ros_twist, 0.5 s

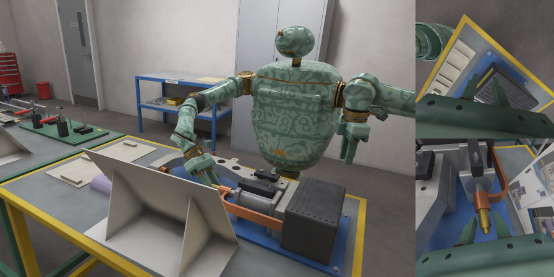R 633 -38 70, 6 71 -70, 98 9 18, 37. L 423 300 205, 0 0 -100, 87 50 0, 30. Base. Camera 1274 388 545, -76 -54 -36, -59 81 2

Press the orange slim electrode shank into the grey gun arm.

right_twist: {linear: {x: -0.005, y: -0.026, z: 0.029}, angular: {x: 0.00, y: -0.03, z: 0.04}}
right_gripper: {position: 0.038}
left_twist: {linear: {x: 0.000, y: 0.000, z: 0.000}, angular: {x: 0.00, y: 0.00, z: 0.00}}
left_gripper: {position: 0.030}
cmd_vel: {linear: {x: 0.000, y: 0.000}, angular: {z: -0.002}}
